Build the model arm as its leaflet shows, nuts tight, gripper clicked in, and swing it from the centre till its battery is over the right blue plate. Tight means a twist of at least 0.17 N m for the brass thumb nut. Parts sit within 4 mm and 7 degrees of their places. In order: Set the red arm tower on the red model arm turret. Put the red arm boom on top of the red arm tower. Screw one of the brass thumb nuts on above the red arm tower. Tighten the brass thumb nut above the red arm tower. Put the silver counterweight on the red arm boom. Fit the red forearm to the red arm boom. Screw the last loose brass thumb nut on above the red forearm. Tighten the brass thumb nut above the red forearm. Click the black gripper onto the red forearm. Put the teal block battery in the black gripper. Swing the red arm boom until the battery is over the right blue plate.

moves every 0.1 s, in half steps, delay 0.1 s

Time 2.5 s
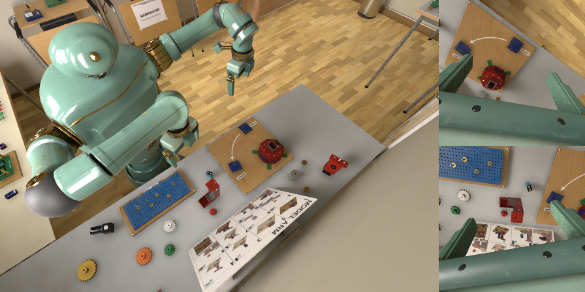C560 R471654331500600500554500584110e419600280 L517650403501600501552499585110e502619469

hold
R497494501 L497494501
R497482501e494482504 L497480501e492474504
R497464501e491464507 L497464501e485452505
R495452502e488452510 L495452502e483440505
R496448501e488452510 L495448502499500497500e487440502
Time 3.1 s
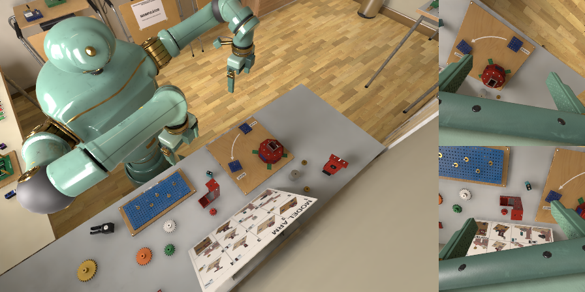C560 R470648331500600499554500584110e418596281 L517645403501600501552499585110e500613469

R500452500e490454511 L500450500e487444500
R502458501e492458510 L501458498500500500500e490450498
R500462500e493462508 L500462500e492454499
R498460499e493460508 L500460500e492454499
R498460499e493460508 L500460500e492454499
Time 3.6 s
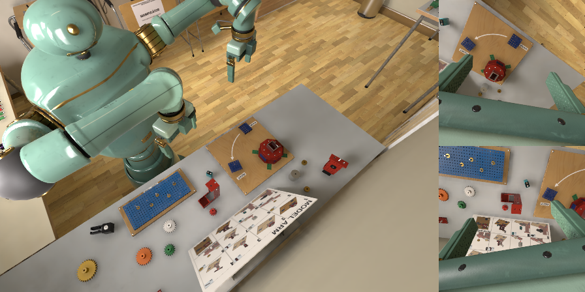C560 R470636331500600500554500584110e415583284 L517633403501600501553498585110e497599469

R500464500e493462506 L500464500e492456499
R502466501e495462507 L500464500e492456499
R502470501e496464505 L500470500e494458500
R500482500e497476501 L500484500500500500500e496468501
hold
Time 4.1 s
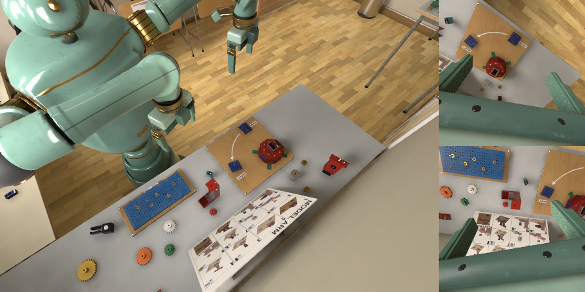C560 R470627331500600500554500584110e414573286 L517623403501600501552498585110e495586469

hold
R501500498
L498496499500500500500
hold
hold
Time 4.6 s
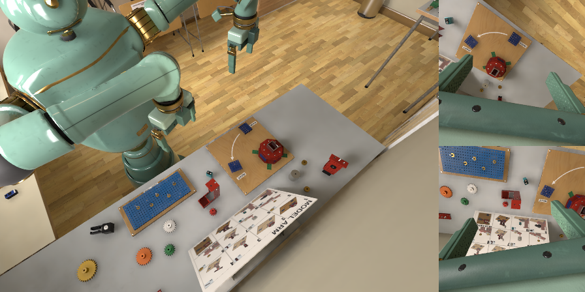C560 R471627331500600500554500584110e414572286 L517623403501600501552498585110e495584469

R499498504503502499500
R500500513508504501500
R499504521515506501500e499506496
R499504527519508501500e496506492
R498502535525512501500e496510488
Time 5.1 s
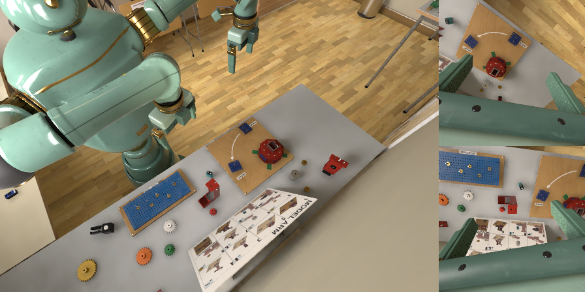C560 R471627334500600507557494582110e414573285 L517623403501600501552498585110e495585469

R499500544533518502500e495516483
R501498549539522504500e496520482
R501490556545526506500e495524479
R503480563550530510500e494528476
R506470564557536514500e492528476
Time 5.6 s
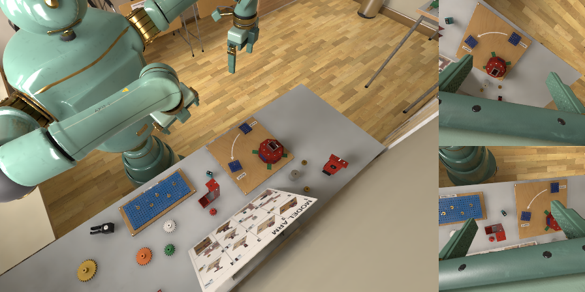C560 R471626347501591541573471562110e413577281 L517623403501600501552498585110e495584469

R513458562563544519500e489532472
R520446556568550523500e488538470
R528434544572552531500e487538472
R538424529575556538500e486536474
R552418508579560546500e483544470
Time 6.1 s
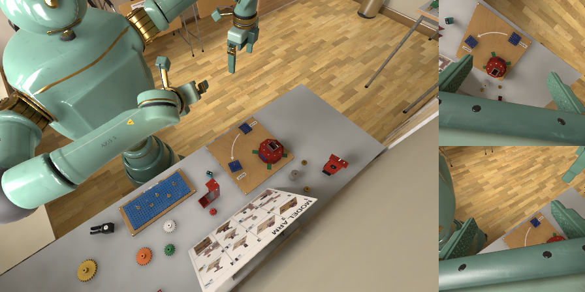C560 R476613362513554583596471504110e411585274 L517623403501600501552498585110e495584469

R563418485583564554500e481544472
R573426458586566561500e479548471
R580442431589566566500e478548473
R582464404591566572500e474548473
R579494384591564576500e471546474 L499500502
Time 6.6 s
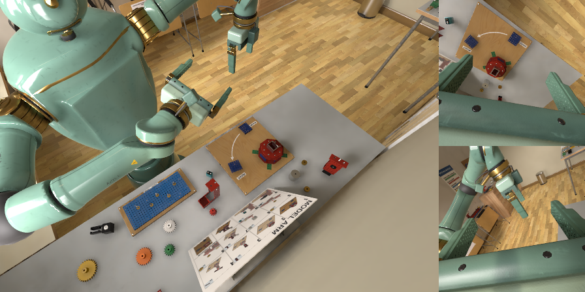C560 R496594352553502585576544452110e406596267 L517623403501600501552498585110e495584469

R573526369592564580500
R561560363592564585500
R539590363591564584500
R516618368587564583500
R490638375581564583500e467538486
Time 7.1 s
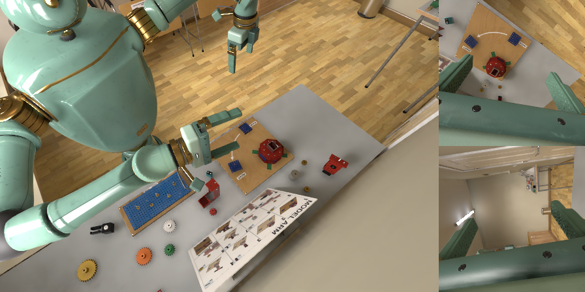C560 R511608317592506539493600499110e398607262 L517623403501600501552499585110e495584469

R469642382569564580500e465528485
R448636392557562576500e468518488
R430628406547560570500e471514492
R412616419539558568500e471508492
R401604434534554565500e473506492
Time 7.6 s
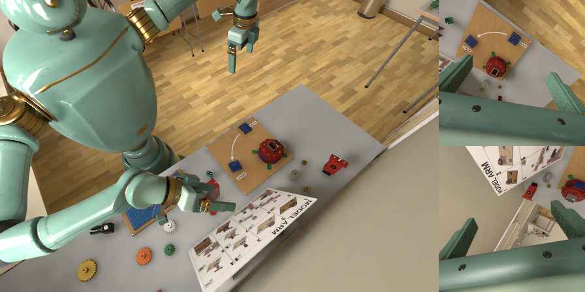C560 R497648286578563502455553572110e387615257 L517623403501600501552498585110e495585469

R396590447529548562500e477504494
R394576459524542558500e476508496
R395564468519538554500e476508496
R400548476514534548500e484500496
R406538483511528545500e484502496
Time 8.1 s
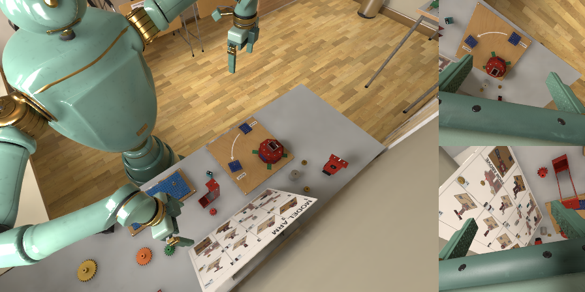C560 R469667275536593496471515594110e379617256 L517623403501600501552498585110e495585469

R416528486509524539500e488502498
R426520488507520534500e485504499
R435514491506516530500e492500499
R447510493504512523500e492500499
R459506496502508518500e492504499
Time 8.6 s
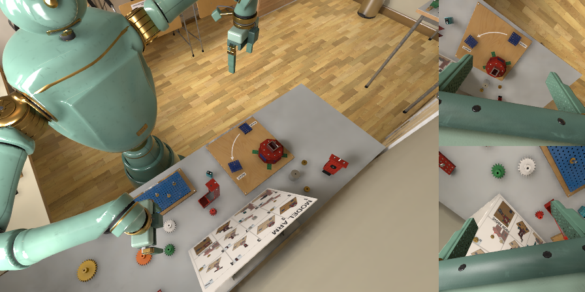C560 R451673272509600499484503599110e376617255 L517623403501600501552498585110e495584469

R471502498502506513500e494504500
R482502498501504509500
R490500498
hold
hold
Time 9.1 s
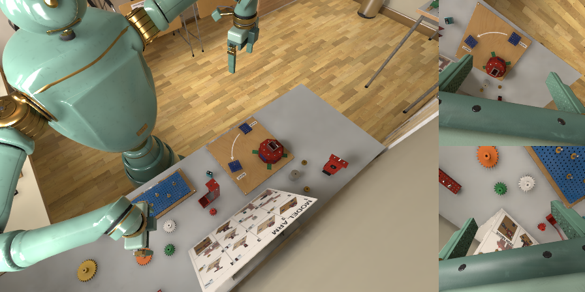C560 R445673272501600499488501599110e374618255 L517623403501600501552498585110e495584469

hold
B501503497
B504510491
B509520482
B514530472
B518538464
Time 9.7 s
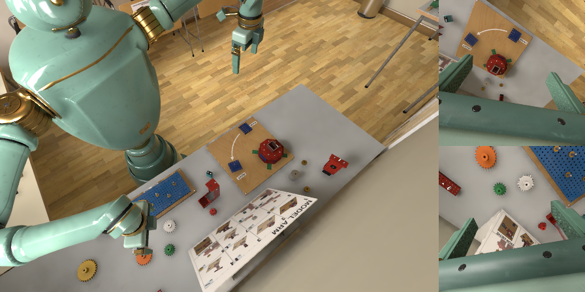C560 R446673273501600499492501600110e375618258 L523623401501600501556498583110e501584469

B521545457
B525551451
B527556447
B528559443
B529559443
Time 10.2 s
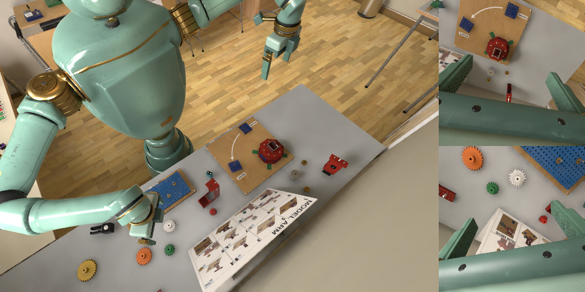C560 R450673279501600499510501600110e377618276 L549623392501600501570498572110e537584463

B529559444
B528557446
B525552450
R500500500 B522546456
B518540463
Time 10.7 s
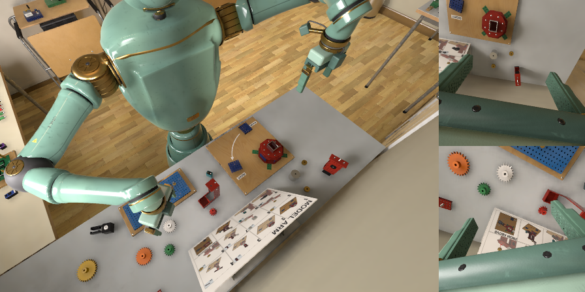C560 R456673285500600499530501595110e384618298 L576624376501600501583499556110e579584447

B514531471
B510522480
B505512489
hold
hold
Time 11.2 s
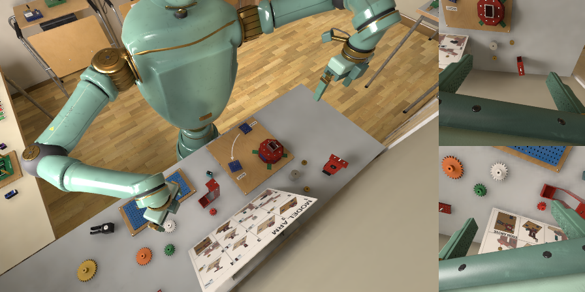C560 R459673287500600499537501593110e389618307 L586624368501600501587499549110e597584436

hold
hold
hold
hold
hold
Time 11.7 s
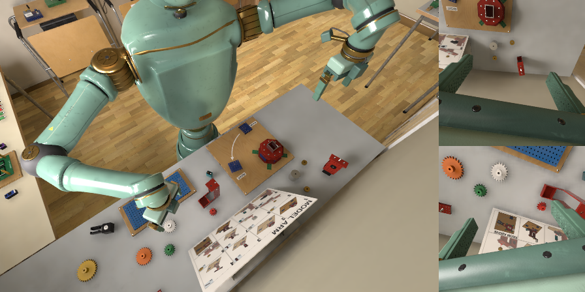C560 R459673287500600499537501593110e389618307 L585623368501600501587498549110e597584436

hold
hold
L508516496500498500460
L519534490500494500460
L531558479500488500461
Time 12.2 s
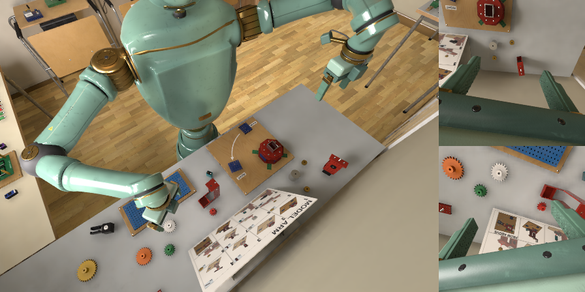C560 R459673287501600499537501593110e389618307 L587627367501600501586498551070e598586436

L543576471500486500500
L550590467500484500500
L553596466498482499500
L553598466498482499500
L553598466498484499500
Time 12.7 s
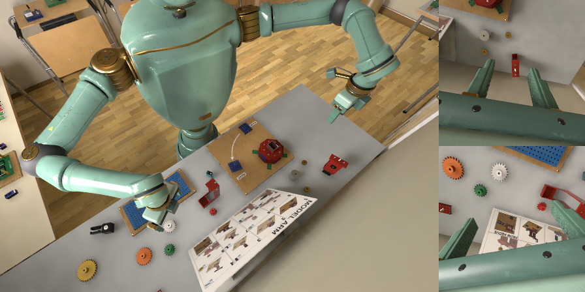C560 R459673287500600499537501593110e389618307 L598649359501600502578498562050e600595431

L554600464499484497500
L554600464499482497500
L555602465498482499500
L553598466496482499500
L547588470497484497500
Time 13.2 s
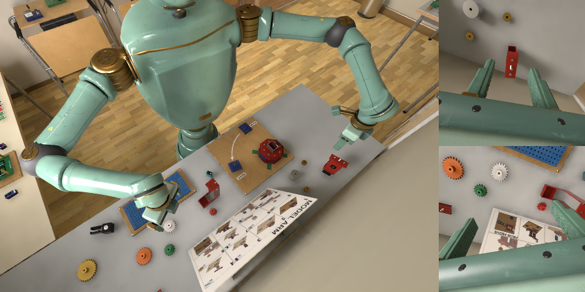C560 R459673287500600499537501593110e389618307 L613676349500600502567498574050e599608419

L541572476499488497500
L530550483499490497500
L519532488
L511514493
L503504499498498499500
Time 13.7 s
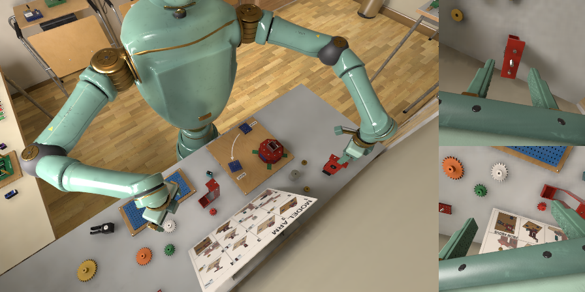C560 R459673287500600499537501593110e389618307 L621691344501600502560498580050e596617409

L500498500
L500498500
L500500500
L500508500
L498518499
L497532501
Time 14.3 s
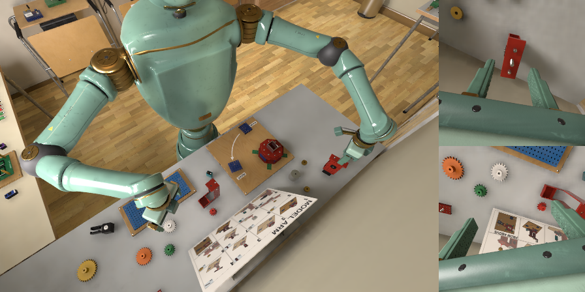C560 R459673287501600499537501593110e389618307 L622692344501600501559498580050e595618408

L499546502
L500546500
L500540500
L500526500
L500514500
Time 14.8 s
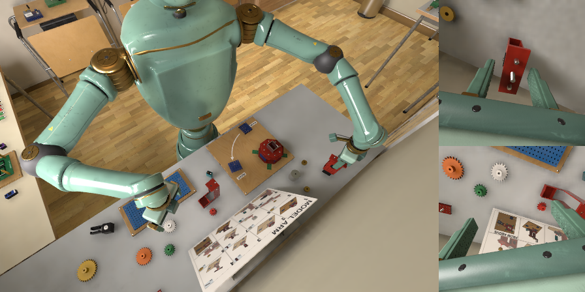C560 R459673287500600499537501593110e389618307 L621703344501600502559498580050e593624406

hold
hold
L500498500500500500460
L500498500500500500460
L500500500500500500460
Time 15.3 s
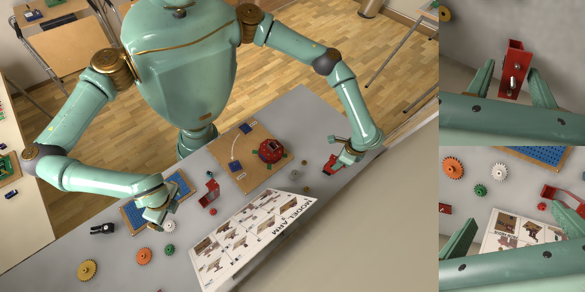C560 R459673287501600499537501593110e389618307 L622705344501600502559498580048e593626405

L499500502498500499490
L499500502498500499490
L500500500500500500490
hold
hold
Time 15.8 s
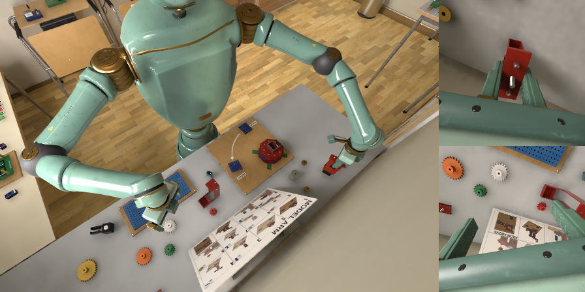C560 R459673287500600499537501593110e389618307 L622705344501600501559499580028e593626405

hold
hold
hold
L499488502e504486501
L499472502
L497452501
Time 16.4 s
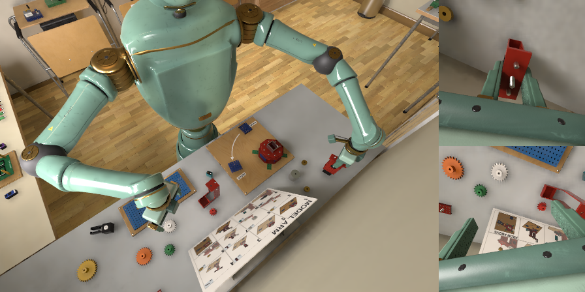C560 R459673287500600499537501593110e389618307 L622703344501600501559498580027e594623406

L498438499
L500446500
L500464500
L498482499
hold
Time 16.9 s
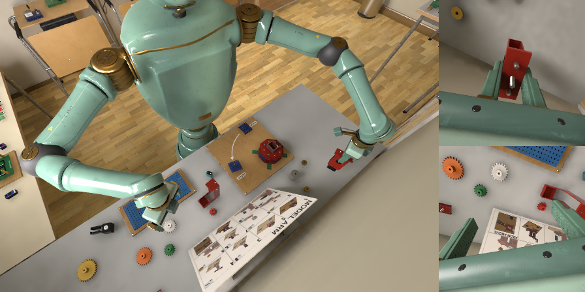C560 R459673287500600499537501593110e389618307 L621692344501600501559499580027e595618408

hold
hold
L482492508
L462486516
L435478525500502500500
L411472534500504500500
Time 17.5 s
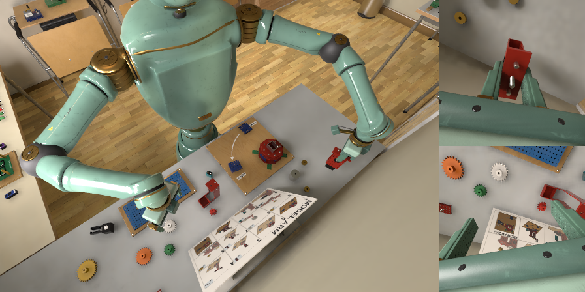C560 R459673287500600499537501593110e389618307 L618690345501600501559498580028e597616412

L399468538500508500500
L395466538501512503500
L390464539501514503500e506470530
L388464540502516501500
L387470542502518501500
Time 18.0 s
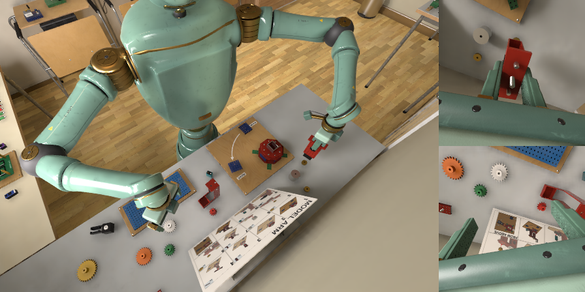C560 R459673287500600499537501593110e389618307 L591682354502600500566499575027e600609424

L387478542500520500500
L398492539500520500500
L413504534502518501500
L441508523501512503500
L465506513
